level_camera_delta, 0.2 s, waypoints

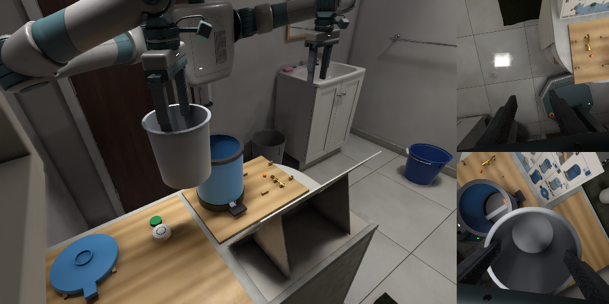R -132 258 517, 0 100 -1, -13 -1 -99, 118. L 329 308 949, 0 100 -1, -84 -1 -53, 60. Base. Camera 655, -3 56 83, 100 5 0

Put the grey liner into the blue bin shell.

R534478577501500500510 L500500500 B500500500
